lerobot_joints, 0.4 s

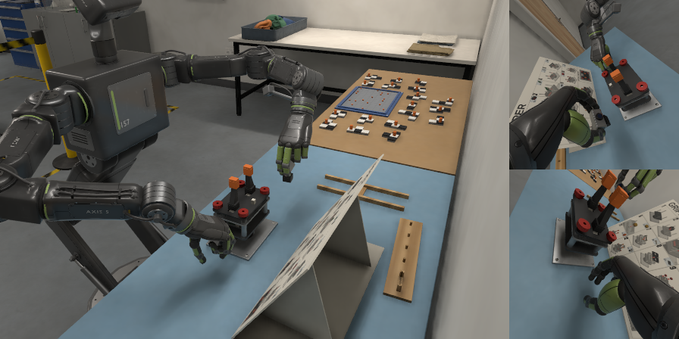R joints 81 58 -92 97 100 -47 -27, 502 -213 58, 0 0 -100, 51 86 0, 30, tips 15 24 124, 24 70 125, 6 69 125, -10 40 66, -21 39 60. L joints 96 25 -91 66 119 -66 -46, 572 51 182, 0 0 -100, -14 99 0, 37, tips 15 -20 124, 24 -72 125, 6 -72 125, -11 -43 56, -22 -42 51. Torso joints 373. Base. Camera 930 -748 673, -43 75 -50, 87 49 -2
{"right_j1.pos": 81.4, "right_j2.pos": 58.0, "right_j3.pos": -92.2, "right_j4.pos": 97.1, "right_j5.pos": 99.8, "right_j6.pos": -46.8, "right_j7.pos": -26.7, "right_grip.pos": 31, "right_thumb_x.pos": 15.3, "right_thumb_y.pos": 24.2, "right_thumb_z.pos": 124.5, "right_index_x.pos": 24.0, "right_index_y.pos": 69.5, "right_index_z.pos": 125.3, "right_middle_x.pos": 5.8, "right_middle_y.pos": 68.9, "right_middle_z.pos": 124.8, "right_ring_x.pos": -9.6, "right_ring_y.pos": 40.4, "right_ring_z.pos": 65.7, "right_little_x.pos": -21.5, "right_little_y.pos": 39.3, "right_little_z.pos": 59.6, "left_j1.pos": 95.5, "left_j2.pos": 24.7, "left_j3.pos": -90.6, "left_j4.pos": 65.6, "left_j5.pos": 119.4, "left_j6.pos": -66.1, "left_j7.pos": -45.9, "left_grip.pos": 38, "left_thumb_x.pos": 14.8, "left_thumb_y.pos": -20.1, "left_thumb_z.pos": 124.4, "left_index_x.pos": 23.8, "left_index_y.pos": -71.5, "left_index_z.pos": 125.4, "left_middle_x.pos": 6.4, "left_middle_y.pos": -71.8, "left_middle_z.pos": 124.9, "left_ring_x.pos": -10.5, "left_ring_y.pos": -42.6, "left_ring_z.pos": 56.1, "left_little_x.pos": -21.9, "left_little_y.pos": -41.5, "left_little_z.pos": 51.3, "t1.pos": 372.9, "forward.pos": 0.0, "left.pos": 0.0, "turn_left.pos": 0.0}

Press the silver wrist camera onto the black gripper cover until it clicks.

{"right_j1.pos": 81.4, "right_j2.pos": 58.0, "right_j3.pos": -92.2, "right_j4.pos": 97.2, "right_j5.pos": 99.8, "right_j6.pos": -46.8, "right_j7.pos": -26.6, "right_grip.pos": 31, "right_thumb_x.pos": 15.5, "right_thumb_y.pos": 24.1, "right_thumb_z.pos": 124.4, "right_index_x.pos": 24.0, "right_index_y.pos": 69.6, "right_index_z.pos": 125.2, "right_middle_x.pos": 5.8, "right_middle_y.pos": 69.0, "right_middle_z.pos": 124.8, "right_ring_x.pos": -9.7, "right_ring_y.pos": 40.3, "right_ring_z.pos": 65.6, "right_little_x.pos": -21.4, "right_little_y.pos": 39.3, "right_little_z.pos": 59.0, "left_j1.pos": 96.0, "left_j2.pos": 13.9, "left_j3.pos": -90.2, "left_j4.pos": 61.5, "left_j5.pos": 119.8, "left_j6.pos": -65.8, "left_j7.pos": -45.3, "left_grip.pos": 23, "left_thumb_x.pos": 16.6, "left_thumb_y.pos": -41.7, "left_thumb_z.pos": 119.5, "left_index_x.pos": 22.5, "left_index_y.pos": -59.3, "left_index_z.pos": 122.5, "left_middle_x.pos": 5.4, "left_middle_y.pos": -61.6, "left_middle_z.pos": 122.1, "left_ring_x.pos": -10.7, "left_ring_y.pos": -42.9, "left_ring_z.pos": 55.7, "left_little_x.pos": -21.1, "left_little_y.pos": -40.7, "left_little_z.pos": 52.0, "t1.pos": 372.9, "forward.pos": 0.0, "left.pos": 0.0, "turn_left.pos": 0.0}
